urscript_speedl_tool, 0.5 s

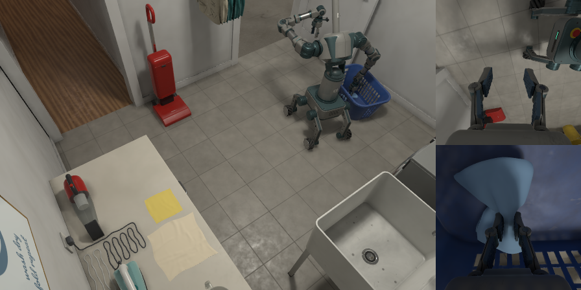R 1376 2233 2340, 0 100 -1, 31 -1 -95, 16. L 852 1573 2407, 1 100 -1, 31 -1 -95, 54. Base. Camera 2310, 0 80 60, 100 0 0

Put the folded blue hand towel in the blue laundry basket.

speedl(in_tool([0.000, 0.070, 0.066, -0.01, 0.01, -0.02]), a=5) # right
rq_move(233) # right
speedl(in_tool([0.000, 0.000, 0.000, 0.00, 0.00, 0.00]), a=5) # left
rq_move(111) # left
set_base([0.000, 0.000, 0.000])
